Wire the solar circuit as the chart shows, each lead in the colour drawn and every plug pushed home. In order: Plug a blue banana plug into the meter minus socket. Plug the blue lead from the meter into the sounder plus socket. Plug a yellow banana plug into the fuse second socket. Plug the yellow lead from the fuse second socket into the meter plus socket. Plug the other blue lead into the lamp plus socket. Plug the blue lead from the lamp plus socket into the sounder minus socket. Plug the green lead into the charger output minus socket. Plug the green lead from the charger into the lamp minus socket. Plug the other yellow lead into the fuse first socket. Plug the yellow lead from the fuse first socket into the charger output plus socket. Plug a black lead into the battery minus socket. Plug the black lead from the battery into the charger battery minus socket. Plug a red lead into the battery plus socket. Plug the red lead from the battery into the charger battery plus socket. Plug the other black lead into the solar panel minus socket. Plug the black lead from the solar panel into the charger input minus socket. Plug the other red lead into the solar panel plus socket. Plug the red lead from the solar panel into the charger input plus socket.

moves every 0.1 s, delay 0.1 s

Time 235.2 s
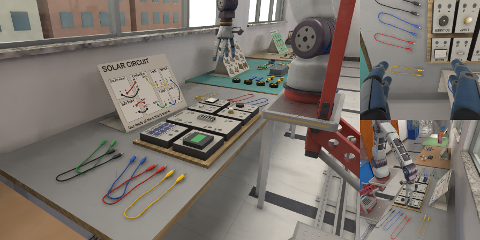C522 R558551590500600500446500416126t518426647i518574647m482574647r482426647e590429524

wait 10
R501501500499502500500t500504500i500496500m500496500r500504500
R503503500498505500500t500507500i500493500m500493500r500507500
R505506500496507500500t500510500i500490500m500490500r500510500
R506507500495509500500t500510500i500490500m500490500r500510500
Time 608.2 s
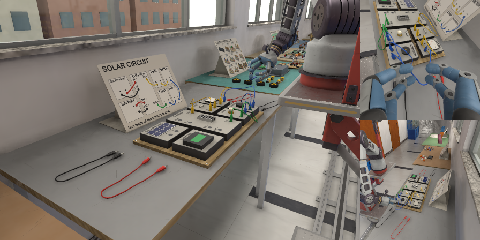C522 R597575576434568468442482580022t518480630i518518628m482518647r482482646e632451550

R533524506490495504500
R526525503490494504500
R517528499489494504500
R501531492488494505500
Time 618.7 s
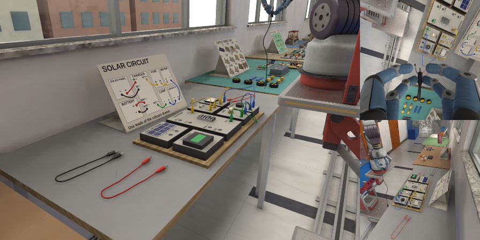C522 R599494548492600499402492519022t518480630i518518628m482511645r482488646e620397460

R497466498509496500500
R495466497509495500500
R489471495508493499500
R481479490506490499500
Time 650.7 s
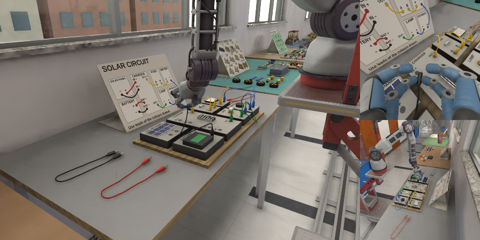C522 R507579495479569569597504525022t518480631i518518628m482510644r482487646e534442452

R506479474481495500500
R506478473481495500500
R506477472482495500500
R505478472482494500500
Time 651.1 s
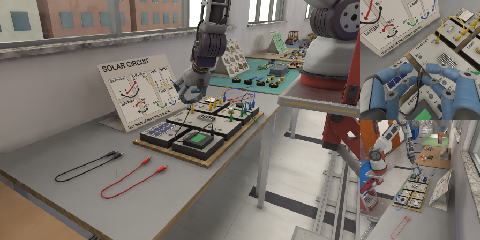C522 R510570483475584548595511530022t518480631i518518628m482510644r482487646e548425454

R506479473482494501500
R507481474482494500500
R509484476482495499500
R513490481482496498500
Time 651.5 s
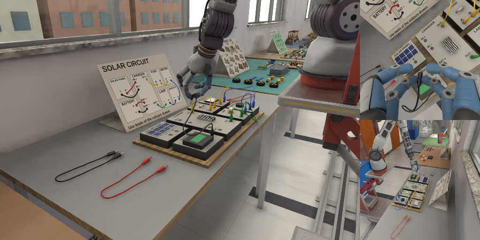C522 R513563472472593524592519534022t518480631i518518628m482510644r482487646e561415457

R518497486483497496500
R518503492486499495500
R513505496489500496500
R512506498491500496500
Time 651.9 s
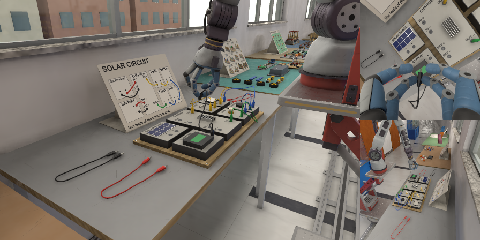C522 R519563467477597504592521532022t518480631i518518628m482510644r482487646e565412462

R513506499492500496500
R515507499491501495500
R519509498488502493500
R522511497485503492500
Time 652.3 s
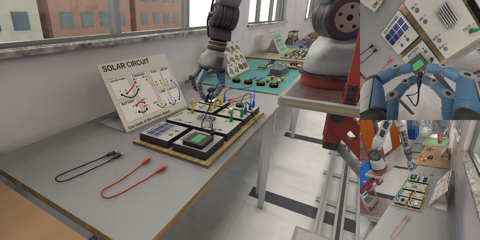C522 R526565466483598492594519528022t518480631i518518628m482510644r482487646e564413467

R523513497484503492500
R522514500484504492500
R519515505485506493500
R514517512487508493500
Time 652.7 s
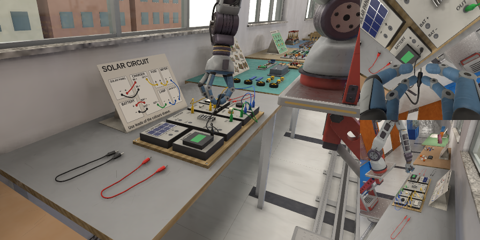C522 R535571465493595471597513519022t518480631i518518628m482510644r482487646e559419477

R508519520491509494500
R505521525495509495500
R504520526497509495500
R504521526498508496500
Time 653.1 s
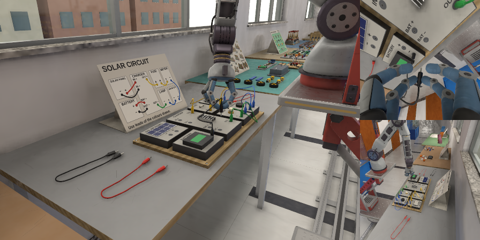C522 R537579474496593463600507505022t518480631i518518628m482510644r482487646e554427491

R505522524499508496500
R506524521499507497500
R504523514499505497500
R502521509
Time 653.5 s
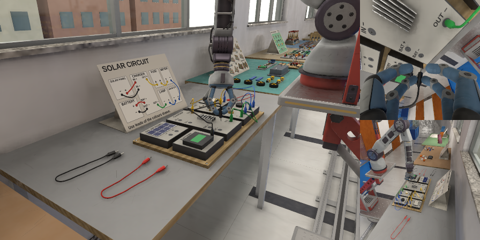C522 R539588482497592461600502496022t518480631i518518628m482510644r482487646e550436502

R501516504500501499500
R501511502500501500500
R501505500
hold
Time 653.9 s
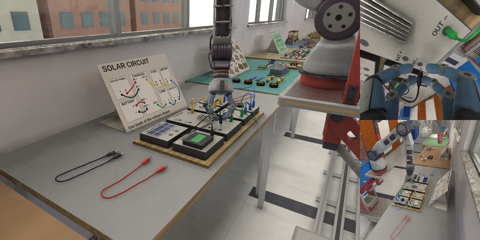C522 R540593483497592461600501495022t518480631i518518628m482510644r482487646e547441504

hold
R499494499
R498488497500499500500
R496482492501497501500
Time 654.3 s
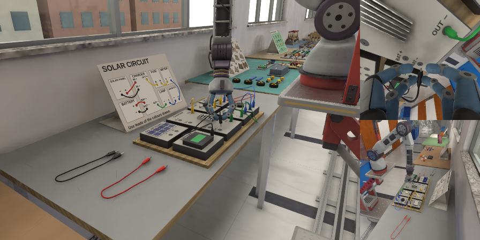C522 R539591483497592461600501495022t518480631i518518628m482510644r482487646e549439503

R495480487501495502500
R495477478501492503500
R495477471501490503500
R494477466502488503500
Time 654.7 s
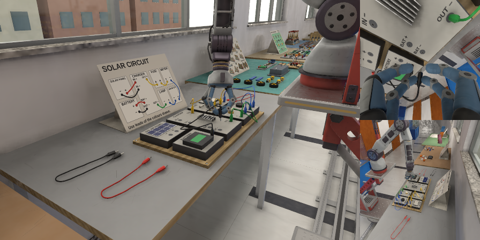C522 R538582475497593462600505505022t518480631i518518628m482510644r482487646e551430493

R493478466502488504500
R492478466502487505500
R492478466501487506500
R493477465501488506500
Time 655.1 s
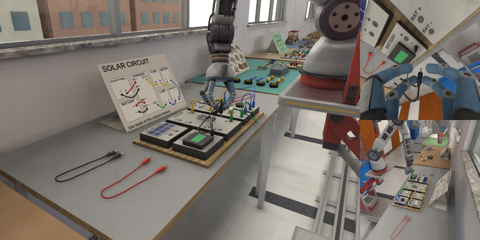C522 R535573461498594465597511523022t518480631i518518628m482510644r482487646e555422477

R493477464501488506500
R493477464501488506500
R492478464500488507500
R492477464500488507500
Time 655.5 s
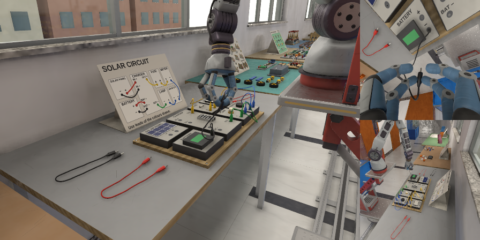C522 R532564447495594466590519539022t518480631i518518628m482510644r482487646e562414465

R492477464500489508500
R493476465500489508500
R494477466499489508500
R494477465499489508500
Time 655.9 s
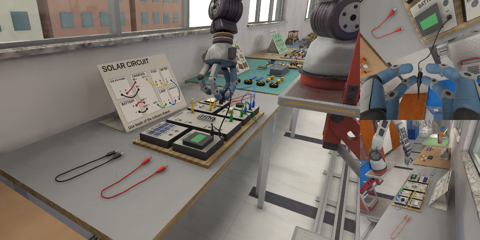C522 R529554432491593465580528553022t518480631i518518628m482510644r482487646e572409456

R495480466499490507500
R501490473499492503500
R506504483499494499500
R512518498500498494500
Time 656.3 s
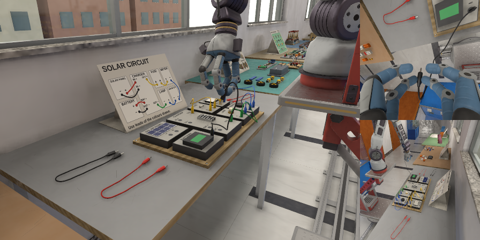C522 R529550421490592463572532562022t518480631i518518628m482510644r482487646e576407451

R515528511501502491500
R518533519501505489500
R518534519501506489500
R518533518501506489500
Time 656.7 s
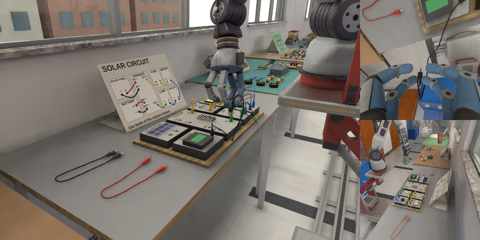C522 R536562427501594465579521558022t518480631i518518628m482510644r482487646e564413452

R518532517501506489500
R519532518501506488500
R518532520501507489500
R516530523500508489500
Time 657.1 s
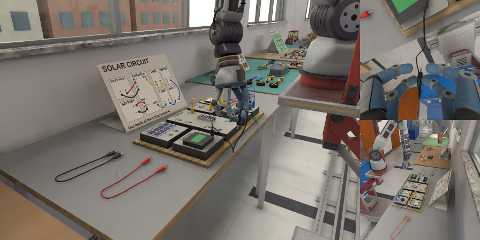C522 R544575434513593465586507551022t518480631i518518628m482510644r482487646e550424456

R513526526499510491500
R506518530499512493500
R500511532499513496500
R496506534499513498500
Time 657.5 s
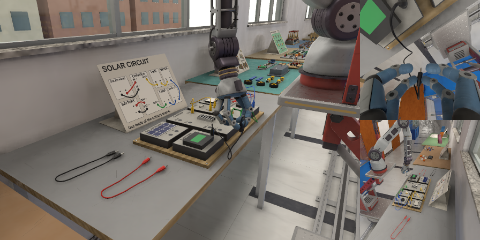C522 R547583446516591461593499537022t518480631i518518628m482510644r482487646e542432469

R496505535498513499500
R495504536498513499500
R494504537499513500500
R493504538499513500500
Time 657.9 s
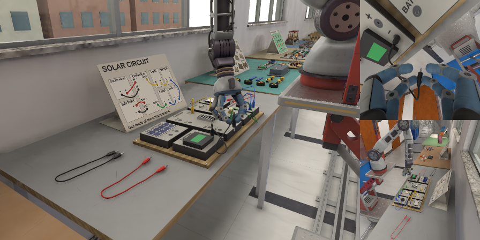C522 R544585460510589456598499519022t518480631i518518628m482510644r482487646e544435486

R492504539499512501500
R492505541499512501500
R493506540499511502500
R495510534500510502500
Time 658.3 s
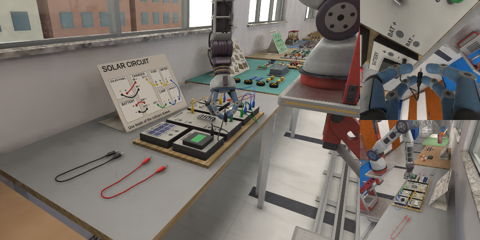C522 R541587476501588453600500502022t518480631i518518628m482510644r482487646e548437501

R497513524500507501500
R499514514500504501500
R500513507500502500500
R500508502
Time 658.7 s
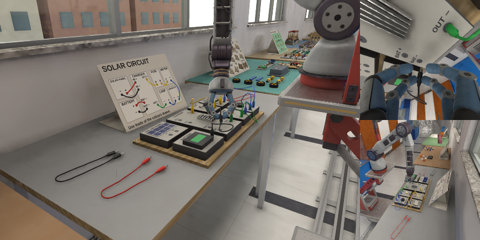C522 R540592483496588453600502495022t518480631i518518628m482510644r482487646e549443508

hold
hold
R500500500
hold
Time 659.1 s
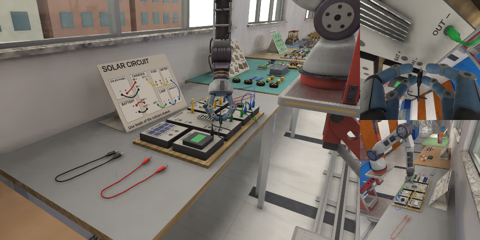C522 R540593483496588453600501495022t518480631i518518628m482510644r482487646e548443508

R500501500500500501500
R500501500500500503500
R500502500500500504500
R501503500500500505500
R501503501500500505500
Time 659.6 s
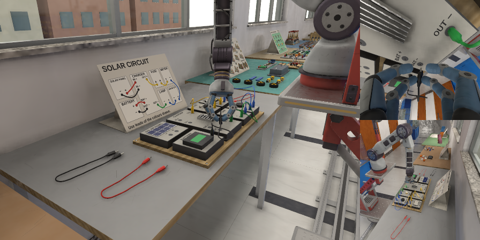C522 R540594483493588453600505495022t518480631i518518628m482510644r482487646e548444510

R501503501500500504500
R500503500500500504500
R500503500500500504500
R500503500500500504500
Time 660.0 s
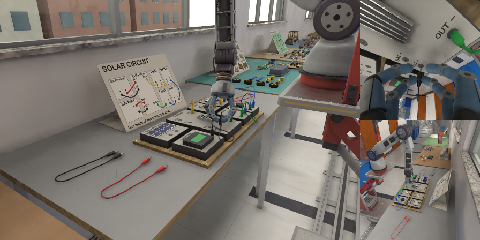C522 R540595483488588453599511495022t518480631i518518628m482510644r482487646e549446512

hold
R500502500
R500502500
hold
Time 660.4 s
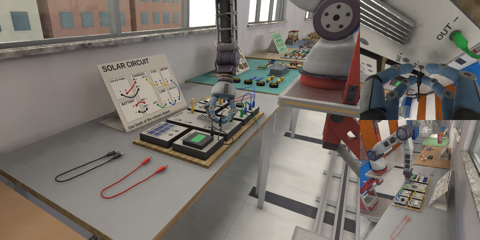C522 R540596483485587453599514495022t518480631i518518628m482510644r482487646e549447513

R499502500
R499502500
R500503500
R500502500
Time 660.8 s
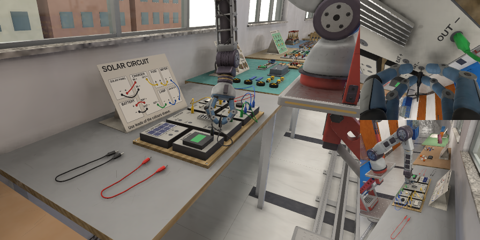C522 R539597484485587453599514495022t518480631i518518628m482509644r482487646e548448513

hold
hold
hold
R500502500
R500504500
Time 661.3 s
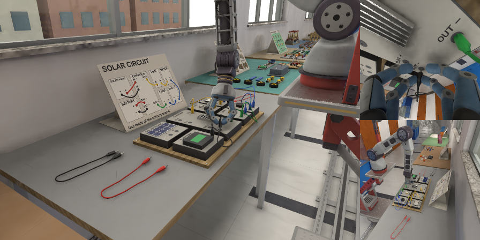C522 R539597484485587453599514495022t518480631i518518628m482509644r482487646e548448513

R500504500
R500504500
R500504500
R500504500
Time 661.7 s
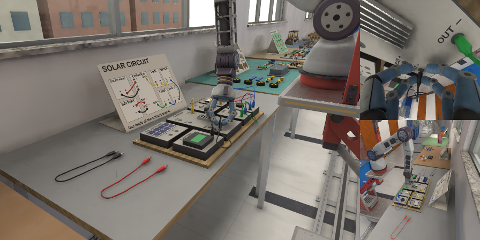C522 R540599483485587453599514495022t518480631i518518628m482509644r482487646e547450514

hold
hold
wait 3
Rm500507499r500492500
Rr500492499
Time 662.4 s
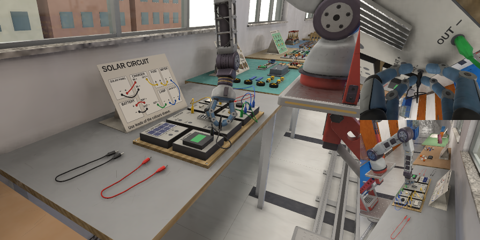C522 R540599483485587453599514495022t518480631i518518628m482509643r482487646e547450514

Rm500507499
Rm500509500r500496500
Rm500505503r500501501
Rm500501503
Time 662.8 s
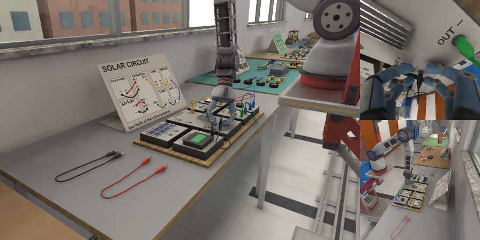C522 R540599483485587453599514495022t518480630i518518628m482518642r482479645e547450514

Rr500503501
Rm500499502
hold
hold
R500499500500500498500
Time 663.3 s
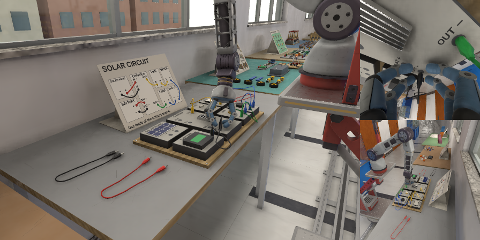C522 R540599483485587453599514495022t518480631i518518628m482518646r482482647e547450514

R499497499502501497500
R499495499503501495500
R499493498504500494500
R498492499505500493500
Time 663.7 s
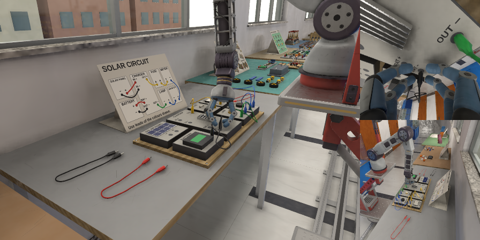C522 R540598483489589456599509494022t518480631i518518628m482518646r482482647e546447510

R498492499505500493500
R498494499504500494500
R499496499503500496500
R499498500
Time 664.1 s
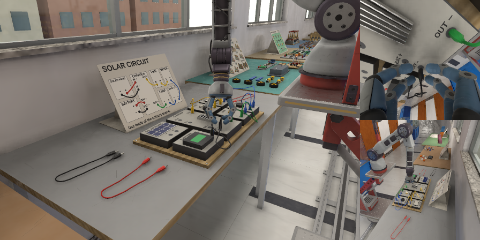C522 R539595483497592461600501495022t518480631i518518628m482518646r482482647e546443504

R500499500501500499500
hold
R500500500
hold
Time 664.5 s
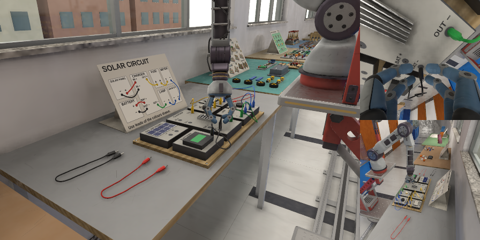C522 R539595483498593463600500495022t518480631i518518628m482518646r482482647e545442503

Rm500491500r500509499
hold
Rm500491499r500510499
Rm500491498r500506499
Rm500489497r500505499
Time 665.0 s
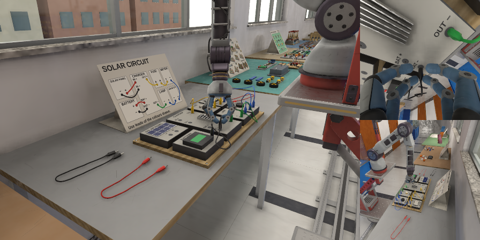C522 R539595483498593463600500495022t518480631i518518628m482512647r482490646e545442503

Rm500489497r500508498
Rm500488496r500511497
Rm500487495
Rm500485494r500513496
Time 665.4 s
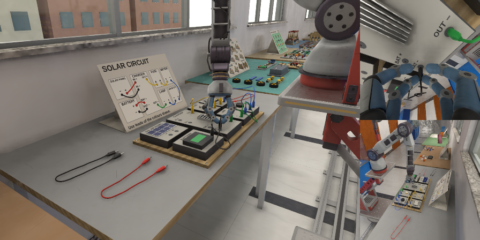C522 R539595483498593463600500495022t518480631i518518628m482511647r482491647e546442503

Rm500485493r500514494
Rr500515493
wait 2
R500502500
R500504500
R500505500
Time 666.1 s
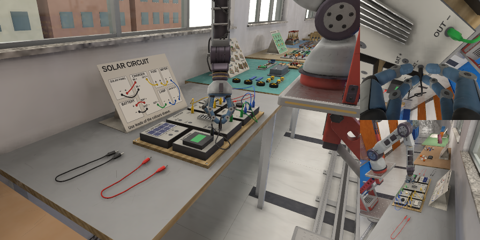C522 R539595483498593463600500495022t518480630i518518628m482511647r482492647e545443503

R500505500
R500505500m500491497r500503498
R500506500m500487495r500505497
R500506500m500486494r500507496
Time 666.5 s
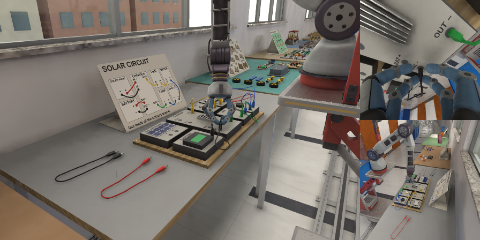C522 R539596483498593462600500495022t518480630i518518628m482511647r482491646e545444504

R499506500m500486494r500510495
R499505500m500486494r500513495
R499505500r500512496
hold
hold
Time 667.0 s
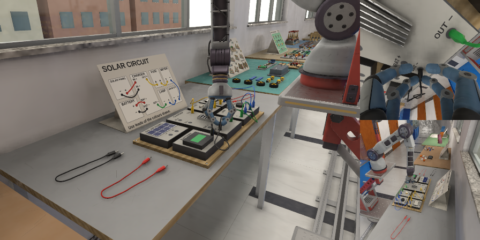C522 R539597483498592462600500495022t518480630i518518628m482510646r482490645e544445504

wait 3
R500503501
R500500501
R499498500
R499496500
Rm500494499r500504499
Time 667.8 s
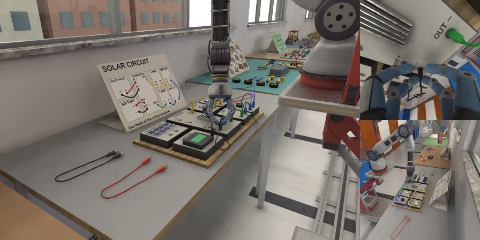C522 R539596483498593462600500495022t518480630i518518628m482510646r482491646e545444504

Rm500491498r500507499
Rm500488496r500509497
Rm500486495r500512496
Rm500485493r500514494
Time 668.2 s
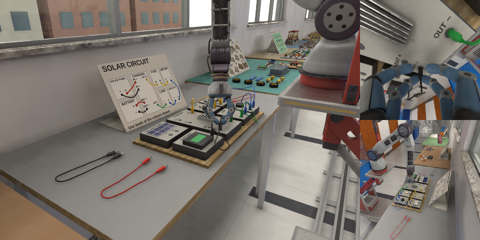C522 R539596483498593463600500495022t518480631i518518628m482510647r482491647e545443504

Rm500502498r500494499
Rm500507499r500493499
Rm500507499r500493499
Rm500509500r500491500
Rm500505501r500495501
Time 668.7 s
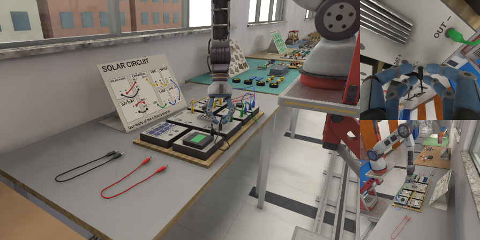C522 R539596483498593463600500495022t518480631i518518628m482515646r482485646e545443504

Rm500502501r500498501
hold
Rm500499500
hold
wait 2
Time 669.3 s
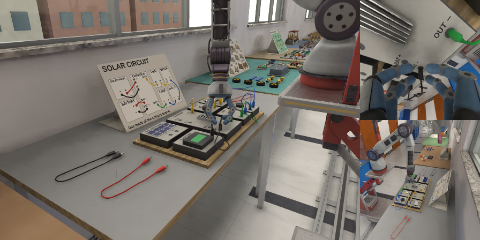C522 R539596483498593463600500495022t518480631i518518628m482519647r482482647e545443504

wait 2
R499495501
R499490503
R499483506500502500500
R500479508501503500500
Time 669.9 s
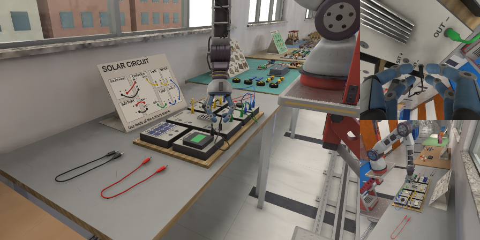C522 R539592484498593463600500494022t518480631i518518628m482519647r482482647e548440503

R501474512503507500500
R503474515505512500500
R503478517506516501500
R503483515506517500500
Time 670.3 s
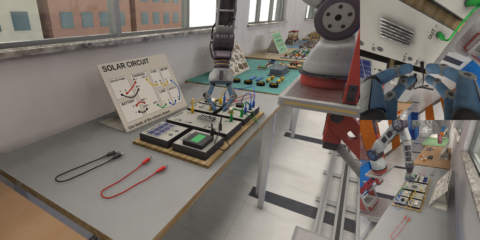C522 R539582490492595469598501479022t518480630i518518628m482519647r482482647e557429501

R503486515507517500500
R503487514507516500500
R503488515507517500500
R504489515507517499500
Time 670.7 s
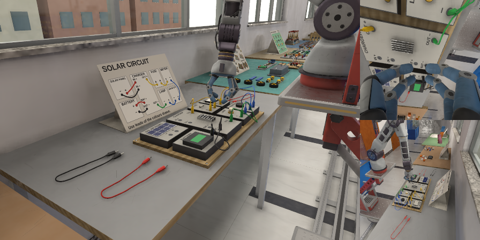C522 R540577496486597481590504457022t518480630i518518628m482519647r482482647e563423498

R504489515508517499500
R503489515507516499500
R503488514507517499500
R503488515507517499500
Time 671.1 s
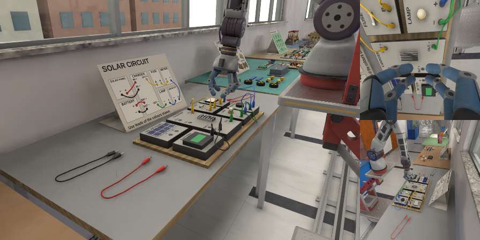C522 R541572503484599494577509437022t518480630i518518628m482519647r482482647e568418495

R504488514507517499500
R503488515507517499500
R502490513506515499500
R501494508504509499500
